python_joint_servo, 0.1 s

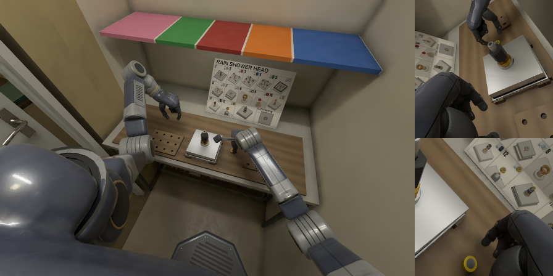R joints -8 38 -42 69 7 -65 31, 548 81 58, 0 0 -100, 94 34 0, 28, tips 15 17 125, 15 77 126, 6 44 74, -10 40 66, -21 39 59. L joints 34 54 -1 52 39 -112 -93, 528 385 155, 0 0 -100, -31 95 0, 20, tips 15 -22 124, 15 -72 125, 6 -43 74, -10 -40 66, -21 -39 60. Torso joints 656. Camera 103 31 689, 56 23 -80, 39 -92 0
right.servo_j([-0.148, 0.657, -0.741, 1.197, 0.116, -1.129, 0.538])
right.gripper.move(0.028)
right.move_thumb(0.015, 0.017, 0.125)
right.move_index(0.015, 0.077, 0.126)
right.move_middle(0.006, 0.044, 0.074)
right.move_ring(-0.010, 0.040, 0.066)
right.move_little(-0.021, 0.039, 0.059)
left.servo_j([0.598, 0.936, -0.009, 0.915, 0.687, -1.960, -1.617])
left.gripper.move(0.020)
left.move_thumb(0.015, -0.022, 0.124)
left.move_index(0.015, -0.072, 0.125)
left.move_middle(0.006, -0.043, 0.074)
left.move_ring(-0.010, -0.040, 0.066)
left.move_little(-0.021, -0.039, 0.060)
torso.move(0.656)

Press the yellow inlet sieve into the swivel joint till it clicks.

right.servo_j([-0.148, 0.656, -0.741, 1.191, 0.116, -1.122, 0.537])
right.gripper.move(0.021)
right.move_thumb(0.016, 0.024, 0.123)
right.move_index(0.016, 0.070, 0.124)
right.move_ring(-0.010, 0.040, 0.065)
left.move_index(0.015, -0.071, 0.125)
left.move_ring(-0.010, -0.040, 0.067)
left.move_little(-0.021, -0.039, 0.059)
